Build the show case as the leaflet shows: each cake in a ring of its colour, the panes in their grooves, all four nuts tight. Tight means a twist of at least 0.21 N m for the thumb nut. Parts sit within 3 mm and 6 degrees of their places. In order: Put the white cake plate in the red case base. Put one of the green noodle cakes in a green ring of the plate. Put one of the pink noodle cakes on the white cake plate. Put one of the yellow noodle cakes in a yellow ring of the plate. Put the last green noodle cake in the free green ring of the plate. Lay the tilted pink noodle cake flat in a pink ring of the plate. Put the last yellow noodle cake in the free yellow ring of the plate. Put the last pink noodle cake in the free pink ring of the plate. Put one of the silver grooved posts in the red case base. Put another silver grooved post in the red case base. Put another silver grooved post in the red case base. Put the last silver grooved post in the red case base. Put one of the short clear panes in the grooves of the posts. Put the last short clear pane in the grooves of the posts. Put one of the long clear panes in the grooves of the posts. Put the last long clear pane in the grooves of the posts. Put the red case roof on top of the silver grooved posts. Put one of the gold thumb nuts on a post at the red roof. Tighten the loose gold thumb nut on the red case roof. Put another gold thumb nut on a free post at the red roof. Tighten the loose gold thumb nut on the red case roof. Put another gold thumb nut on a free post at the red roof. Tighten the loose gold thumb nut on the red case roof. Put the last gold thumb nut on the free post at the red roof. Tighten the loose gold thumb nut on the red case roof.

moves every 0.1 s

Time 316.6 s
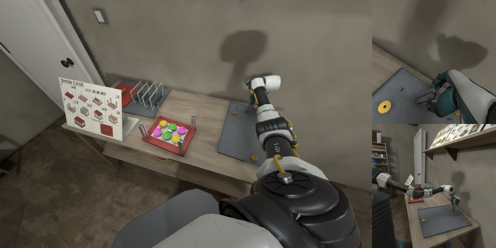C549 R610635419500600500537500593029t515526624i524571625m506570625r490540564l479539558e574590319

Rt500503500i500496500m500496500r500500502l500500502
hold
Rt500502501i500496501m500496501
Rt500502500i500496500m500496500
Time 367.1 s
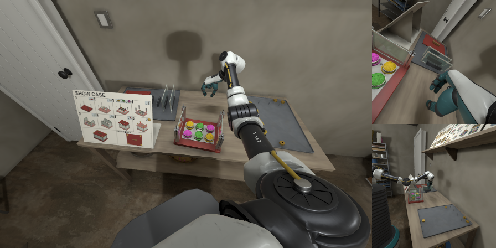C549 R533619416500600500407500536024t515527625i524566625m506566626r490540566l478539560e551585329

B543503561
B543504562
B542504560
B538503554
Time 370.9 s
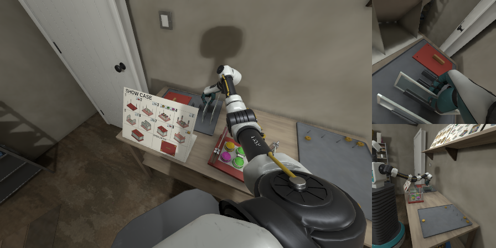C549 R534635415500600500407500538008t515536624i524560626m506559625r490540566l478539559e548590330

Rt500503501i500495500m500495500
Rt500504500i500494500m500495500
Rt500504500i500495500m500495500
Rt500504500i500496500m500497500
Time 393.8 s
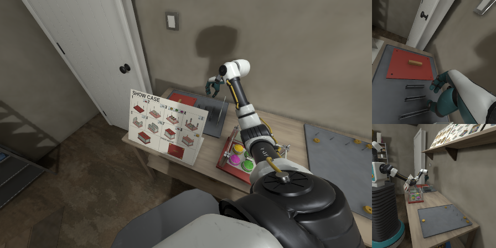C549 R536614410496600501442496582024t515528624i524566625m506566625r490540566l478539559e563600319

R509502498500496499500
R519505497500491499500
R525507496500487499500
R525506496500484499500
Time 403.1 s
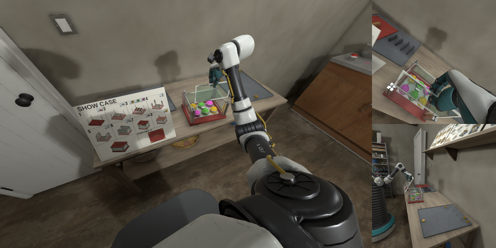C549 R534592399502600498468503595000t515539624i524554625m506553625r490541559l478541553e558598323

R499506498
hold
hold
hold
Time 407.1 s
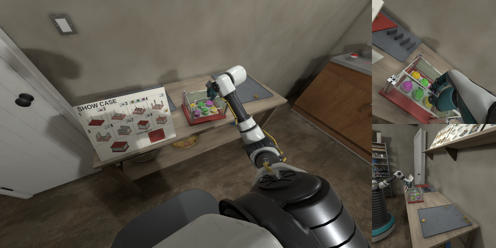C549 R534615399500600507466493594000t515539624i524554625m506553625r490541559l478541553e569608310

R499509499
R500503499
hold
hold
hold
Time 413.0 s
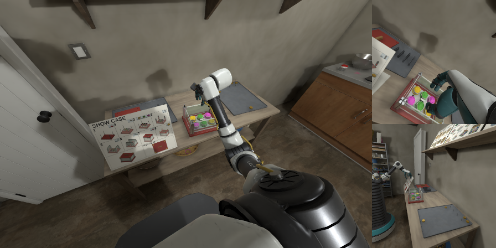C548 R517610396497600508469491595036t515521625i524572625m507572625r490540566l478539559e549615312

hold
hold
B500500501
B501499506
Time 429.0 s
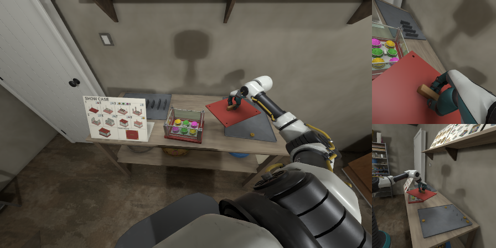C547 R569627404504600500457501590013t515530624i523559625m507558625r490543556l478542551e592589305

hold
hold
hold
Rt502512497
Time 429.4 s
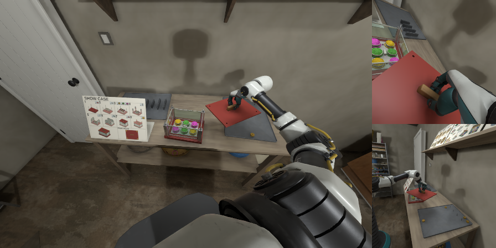C548 R569627403504600500457502590013t515530624i523559625m507558625r490543556l478542551e594588303

hold
hold
hold
hold
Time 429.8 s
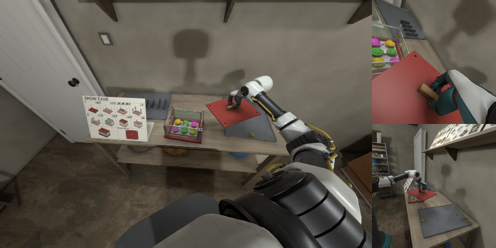C548 R569627403504600500457502590014t516530624i524559625m507558625r490543556l478542551e593588303

R487498499500502500500
R474499500500504500500
R461500501500506500500
R454501501500507499500t500513496i499495499
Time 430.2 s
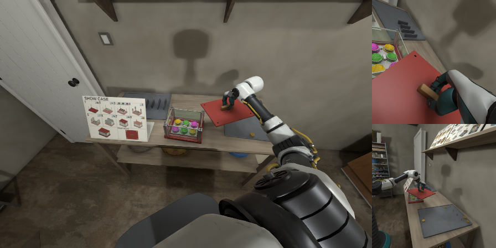C548 R558628404504600500463502593014t516530624i523559625m507558625r490543556l478542551e586596305

R451502501500508499500
R452502502500508500500
R453501501500509500500
R453501500500509500500
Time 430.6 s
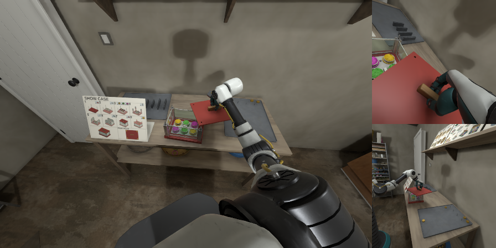C548 R541630405504600499473502596013t516530624i523559626m507558625r490543556l478542551e565611310

R455501499500510500500
R457501499500511499500
R457500499500512499500
R457499499501512499500
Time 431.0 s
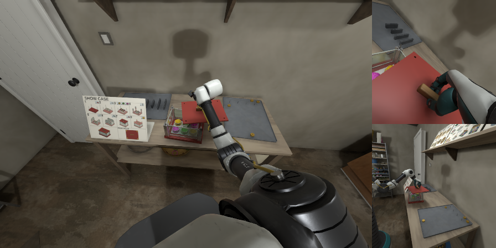C548 R523631405504600498488503599013t516530624i523559626m507558625r490543556l478542551e541617312

R456499498501512499500t499513497
R454501498501512499500
R452504499501513500500
R453507500501514500500
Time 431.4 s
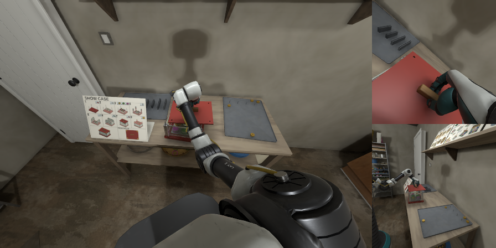C548 R502633405504600498508502600013t515530625i523559626m507558625r490543556l478542551e519617311

R466509500501512499500
R481510499501509499500
R494506499
hold
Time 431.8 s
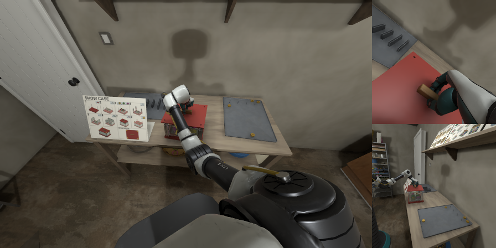C548 R495637405505600498519501598013t515530625i523559626m507558625r490543556l478542551e510615309

hold
R500497498
hold
hold
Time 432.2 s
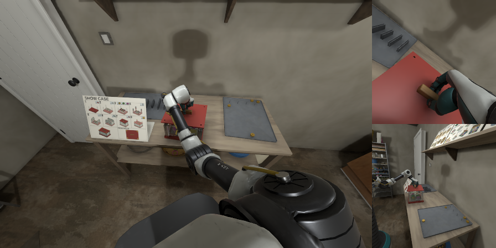C548 R495637405505600498519501598013t515530625i523559626m507558625r490543556l478542551e509615309

hold
hold
hold
hold
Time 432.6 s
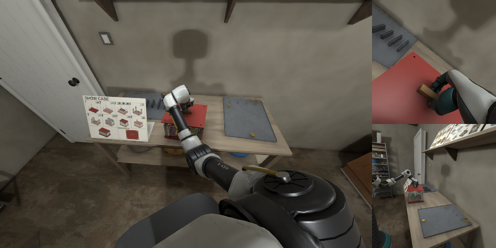C548 R495637405505600498519501598013t515530625i523559626m507558625r490543556l478542551e510615309

R501497499
hold
hold
hold
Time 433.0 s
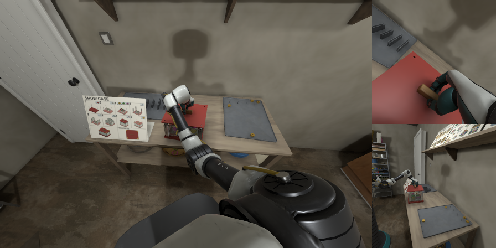C548 R495637406505600498519501598013t515530625i523559626m507558625r490543556l478542551e510615309

R500498499500500501500
R500500499499499503500
R501502499499498503500
R500503499
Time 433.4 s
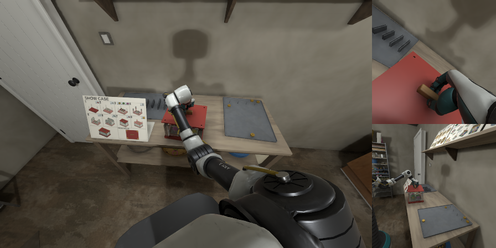C548 R496639406502600497517502599013t515530625i523559626m507558625r490543556l478542551e511615310

R500503499
R499503499
R499503499
R499503499
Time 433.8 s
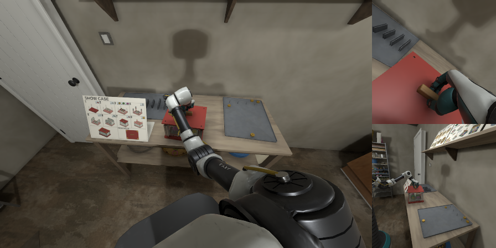C548 R496641406502600497517502599014t515530625i523559626m507558625r490543556l478542551e512616309

R500503498
R500503498
R500503499
R500502499
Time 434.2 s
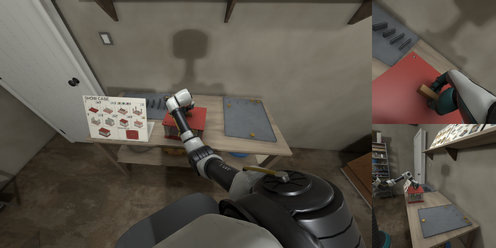C548 R496644406502600497517502599014t515530625i523559626m507558625r490543556l478542551e512616309

R500502499
R499503499
R499504499
R500497499t499514496i500497499m499494498
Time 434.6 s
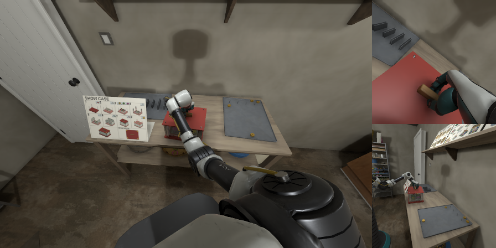C547 R496645407502600498517502599013t515530625i523558625m506558624r490543556l478542551e512617309

hold
hold
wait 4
R499498498
R498498498
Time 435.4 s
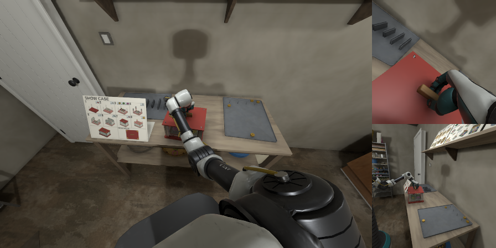C548 R496644406502600498517502599014t514530625i524559625m506558625r490543556l478542551e512616309

R499498497
R499499496
R500499497
R500498499
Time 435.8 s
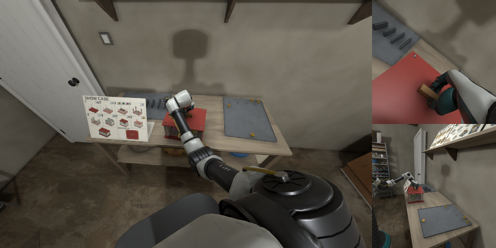C548 R496645406502600497517502599014t514530625i524559626m506559626r490543556l478542551e512617308

hold
R499497500
Rt501513496i499495498m500492496
R499498498
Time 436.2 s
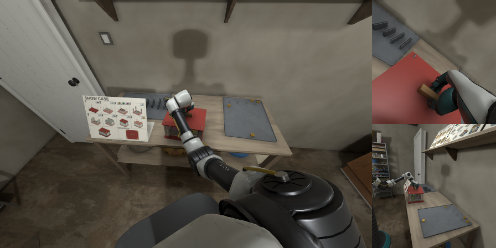C548 R495645406502600497517502599013t515530625i524559625m506558625r490543556l478542551e512617308

R500499498
R500502498
R500503498
R500503498
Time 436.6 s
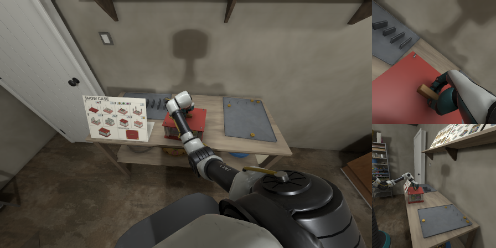C548 R496646406502600498517502599010t515532624i523558625m506557624r490543556l478542551e512617308

Rt501512496i499494498
hold
R499497499500500500500
hold
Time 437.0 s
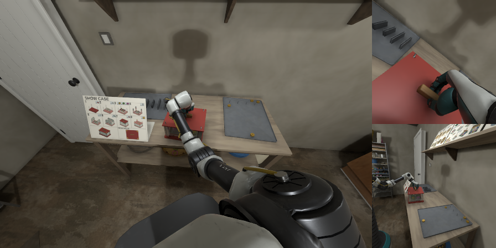C548 R496646406502600498517502599012t515531624i524558625m506557624r490543556l478542551e512617308

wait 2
R500498498
hold
R500499498t501508498i499497499m500496498
Rt500501500i500499500m500499500
Rt500498500i500502500m500502500
Rt500496500i500504500m500504500
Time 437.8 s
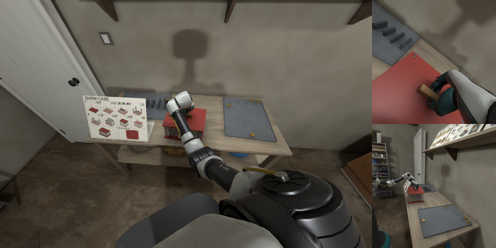C548 R496646406502600498517502599016t515529624i524559625m506559625r490543556l478542551e512617308

Rt500493500i500510500m500510500r500499502l500499501
Rm500510500r500498503l500499503
R499498499t500498500m500507500r500498507l501498506
Rt500501500m500502500r500499504
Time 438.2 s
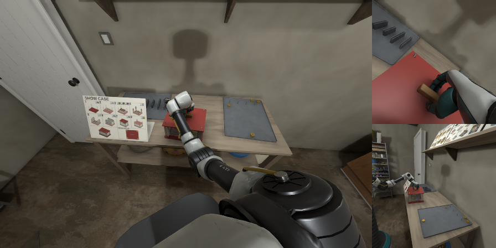C548 R496647406502600498517502599031t515523624i524569625m506569625r490541559l478540554e512617308

R500492499l500499502
R501481498500501500500r500500502l500500502
R509473497500503500500t500499500i500501500m500501500
R524475494500506501500l500500503
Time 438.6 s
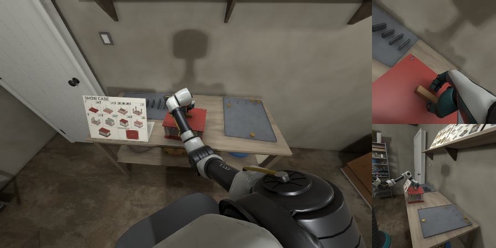C548 R496642406502600498518502598030t515524624i524569625m506569625r490541563l478539557e512616309

R540484491500508501500t500497500i500503500m500504500r500500502l501500502
R549496489500508501500t500497500i500503500
R553504489500508500500t500496500i500504500m500504500
R553509489500508500500i500503500r500499501
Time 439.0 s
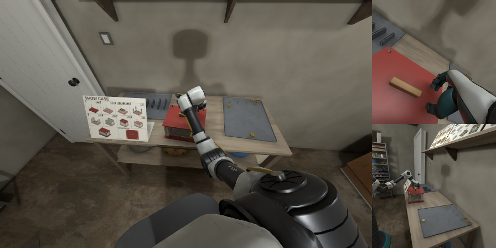C548 R516638402500600498530502595037t515521624i524573625m507573625r490541565l479539559e527621308

R552511490500508500500m500502500
R553512491500509500500i500501500
R553512492500509500500t500499500
R554512492500510500500
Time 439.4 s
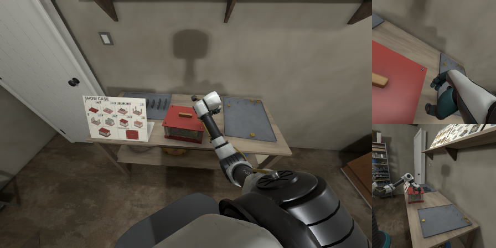C548 R538644399499600498541502591041t515519624i524575625m507575625r490540566l479539559e547623303

R553513492500511500500
R553514492500512499500
R552515493501512499500
R553515493501512499500
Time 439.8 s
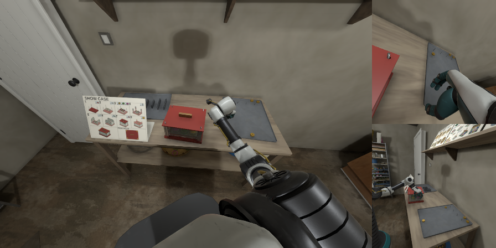C548 R560651396499600498556502583042t515518624i524575625m507575625r490540566l479539559e565620299

R552515493501512499500
R552514494501512499500
R551513495501511499500
R551513495500509499500
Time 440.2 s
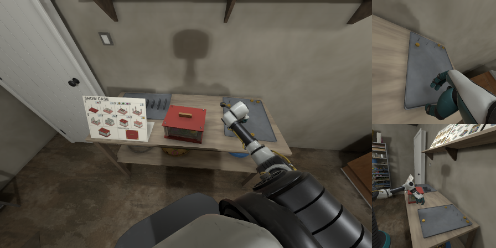C548 R582657394500600499569500572042t515518624i524575625m507575625r490540566l479539559e578614295

R550514495500508499500
R552515495501508500500
R551516494501508500500
R550517493501507500500
